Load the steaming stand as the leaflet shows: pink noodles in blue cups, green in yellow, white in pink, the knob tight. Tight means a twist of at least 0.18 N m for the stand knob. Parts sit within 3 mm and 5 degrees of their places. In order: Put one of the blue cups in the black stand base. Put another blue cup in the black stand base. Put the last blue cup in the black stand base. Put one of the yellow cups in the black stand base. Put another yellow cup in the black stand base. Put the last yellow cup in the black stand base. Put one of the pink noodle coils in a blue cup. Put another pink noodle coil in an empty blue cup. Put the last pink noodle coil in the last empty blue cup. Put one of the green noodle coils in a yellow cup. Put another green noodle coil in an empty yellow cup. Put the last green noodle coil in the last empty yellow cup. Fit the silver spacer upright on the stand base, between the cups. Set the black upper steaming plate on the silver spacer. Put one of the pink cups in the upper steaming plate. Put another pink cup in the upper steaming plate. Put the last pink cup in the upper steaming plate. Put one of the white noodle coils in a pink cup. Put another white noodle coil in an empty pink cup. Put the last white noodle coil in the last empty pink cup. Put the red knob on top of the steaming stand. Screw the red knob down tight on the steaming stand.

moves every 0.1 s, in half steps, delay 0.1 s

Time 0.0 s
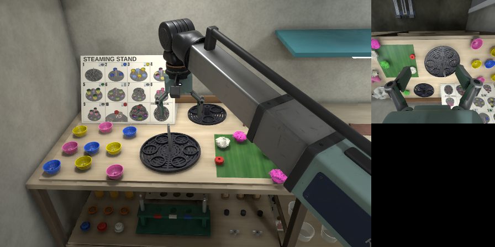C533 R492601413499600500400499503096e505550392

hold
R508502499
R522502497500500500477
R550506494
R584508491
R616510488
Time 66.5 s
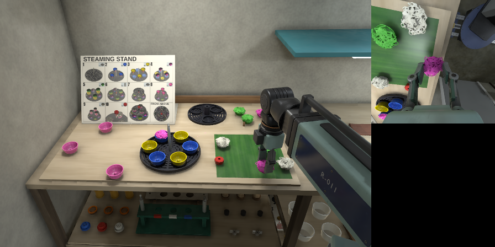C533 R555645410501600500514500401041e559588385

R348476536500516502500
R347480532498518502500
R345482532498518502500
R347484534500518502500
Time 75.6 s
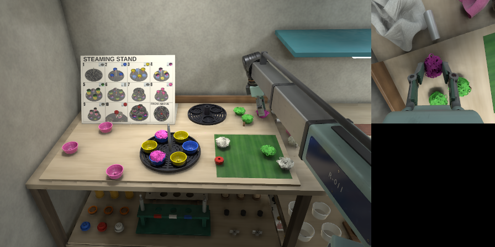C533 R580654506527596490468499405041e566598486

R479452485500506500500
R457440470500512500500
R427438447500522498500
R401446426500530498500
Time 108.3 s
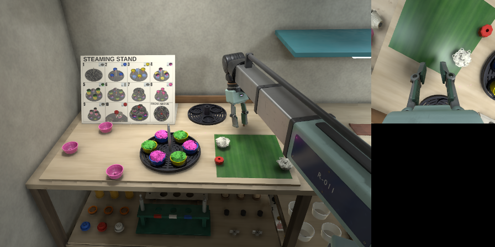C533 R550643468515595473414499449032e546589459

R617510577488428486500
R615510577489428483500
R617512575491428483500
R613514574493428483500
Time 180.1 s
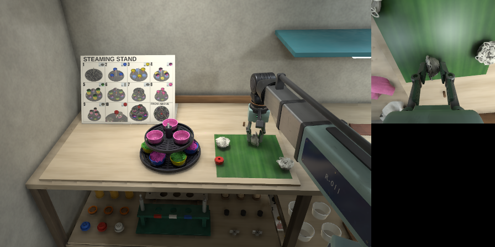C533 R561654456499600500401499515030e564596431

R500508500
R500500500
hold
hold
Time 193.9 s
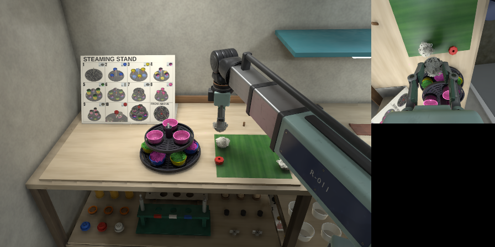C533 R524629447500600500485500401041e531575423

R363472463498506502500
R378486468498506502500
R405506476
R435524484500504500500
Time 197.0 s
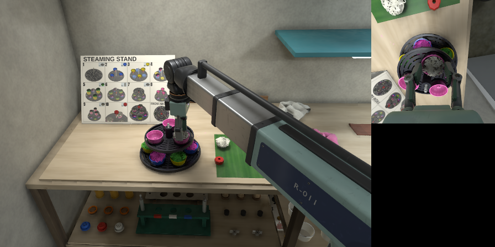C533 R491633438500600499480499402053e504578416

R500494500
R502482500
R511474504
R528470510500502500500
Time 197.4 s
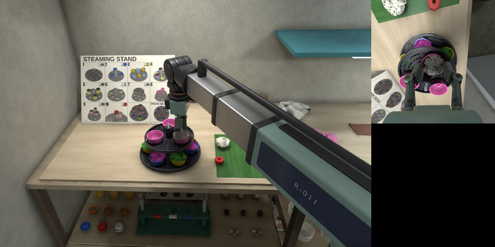C533 R491632438500600499480499402053e504577416

R556480522500504500508
R588500535500508500500
R612522543500510500500
R625542549500512500500
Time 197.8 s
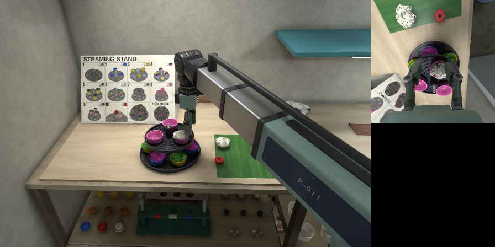C533 R502629442500600499477499403059e510574419

R625554549500512500500
R616562545500512500500
R595562538500510500500
R571562527500508500500
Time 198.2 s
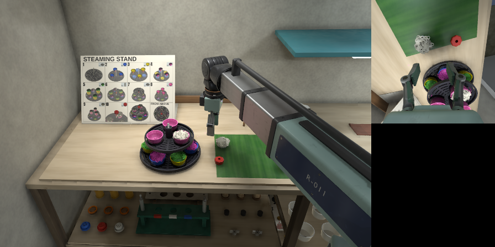C533 R522638450499600499470499404061e528581426

R547552519
R526540510
R511526504
hold
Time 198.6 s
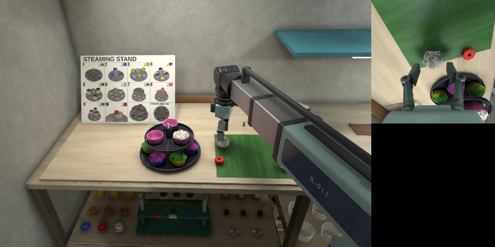C533 R530647453499600499468499405061e537589430

hold
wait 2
R500504500
R500510498
R500516498
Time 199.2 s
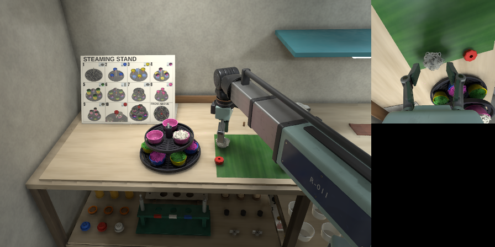C533 R530648453499600499468499405061e537591430

R500520500
R500520500
R500520500
R500516500
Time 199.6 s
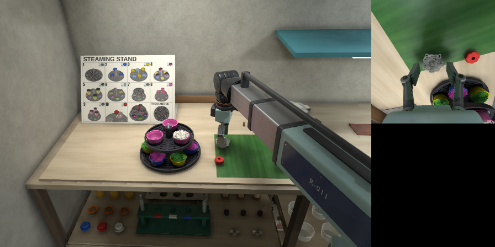C533 R530651453499600499468499405061e537593430

R500512498502500500476
hold
hold
hold
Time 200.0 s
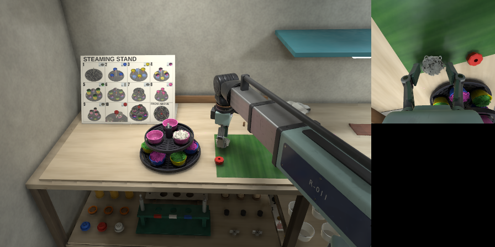C533 R530653453500600500468500405054e537595429

hold
hold
R500498500
R500490500
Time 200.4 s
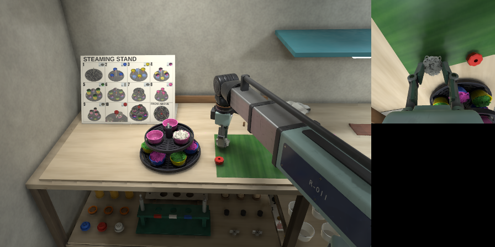C533 R530653453500600500468500405041e537595429

R496476499
R477452497
R454428493500502500500
R427410485
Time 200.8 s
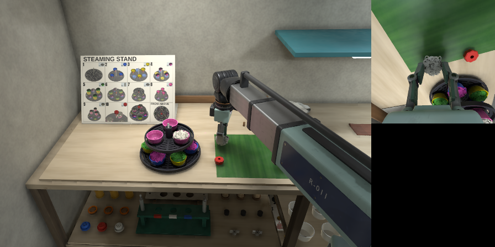C533 R528648453500600500468500405041e536592429

R406402478
R387400475498502500500
R377402475
R373408475498504500500
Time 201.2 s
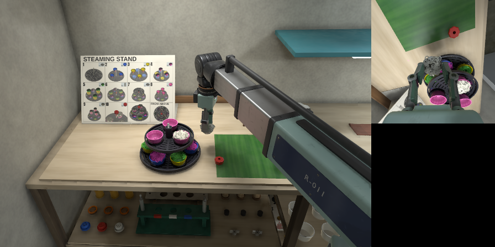C533 R512632449500600500467500406041e524579426

R370414474
R368422472
R366434472500502500500
R374458473
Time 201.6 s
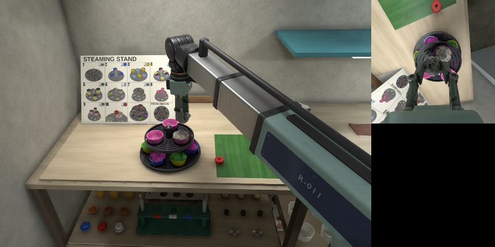C533 R490617445500600499465499406041e504566423

R387482475500504500500
R412520479
R435550484
R462572490
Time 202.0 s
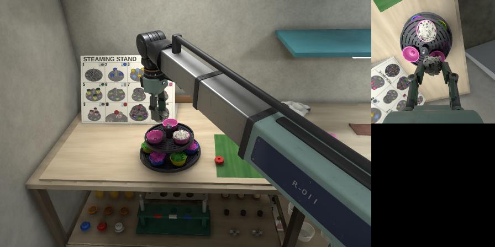C533 R472616440501600499463500407041e487562420

R481576495500500502500
R493562497
R498544498
hold
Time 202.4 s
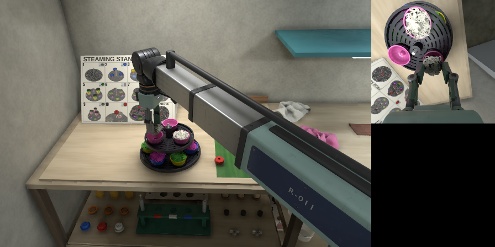C533 R468627439500600499463499407041e483572419

R500510500
hold
hold
hold
hold
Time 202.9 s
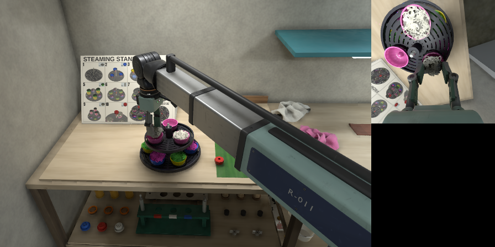C533 R468629439500600499463499407041e483574419

R498504500
R498508500
R498512500
R498514500
R500514500
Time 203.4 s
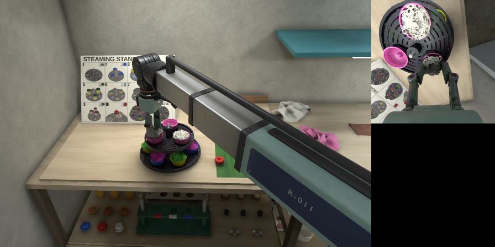C533 R468631439500600499463499407041e482575419

R500512500
R500510500
R500506500
R500506500
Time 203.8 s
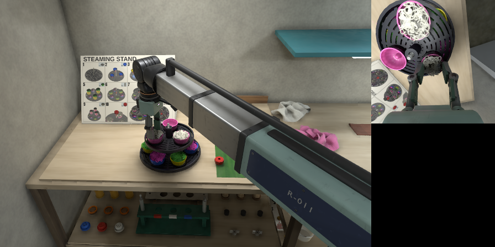C533 R468633439500600499463499407041e482577419

hold
hold
hold
R500500500500500500515
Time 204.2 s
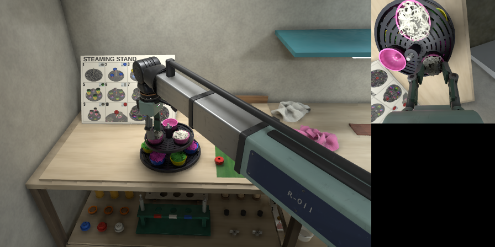C533 R468633439500600500463499407041e482578419

R500500500500500500511
hold
hold
hold
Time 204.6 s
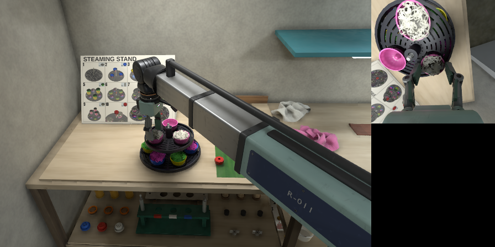C533 R468633439500600500463499407053e482578419

R500488500
R502474502500500500509
R511448504
R526430508500502500500
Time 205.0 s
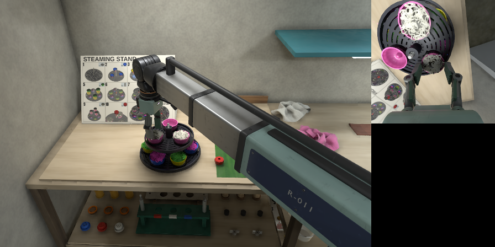C533 R468631440500600500463500407057e482576419

R555428514500506500500
R586438519500510500500
R618460520500514500500
R638478517500518500500
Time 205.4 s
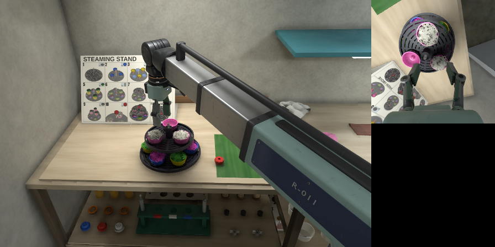C533 R478619442500600500460500408061e489567421

R649498511500520500500
R653512509500520500500
R652522503500520498500
R651528495500520498500
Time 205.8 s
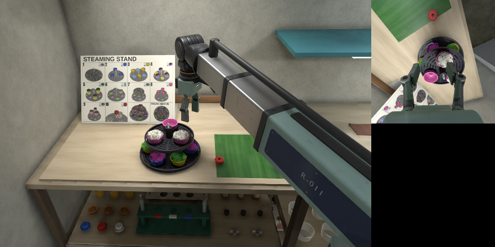C533 R503619444499600500450499413061e511565422

R649534485500520498500
R648538475500520500500
R647540469500518500500
R646542465500518498500
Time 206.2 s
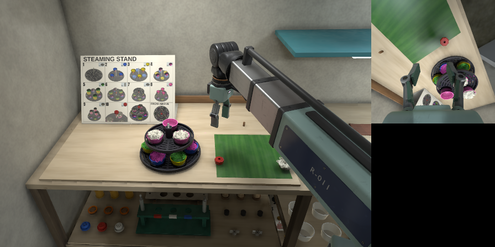C533 R528625442499600499440499420061e533570419

R644544461500520498500
R641546458500520498500
R638548448500520500500
R633550443500520498500
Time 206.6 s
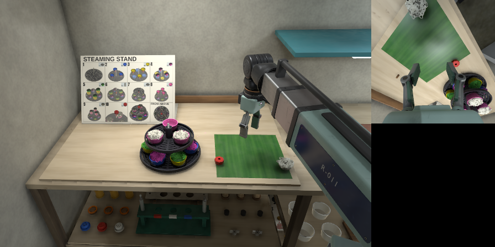C533 R553632436499600499431499427061e554576412

R624552438500520498500
R612552440500518498500
R589550448502514498500
R566544457500510498500
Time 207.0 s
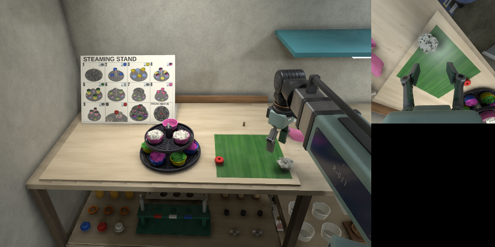C533 R573641426499600499424499435061e573584402

R540538473
R522530486
R509520495
hold
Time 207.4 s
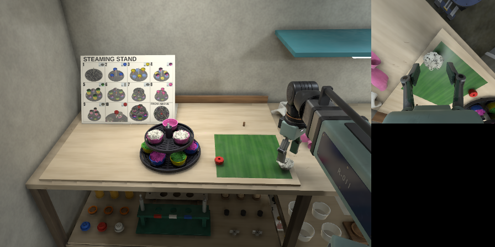C533 R581647421500600499422499438061e580589397

hold
hold
R498504500
R498510500
R498516502
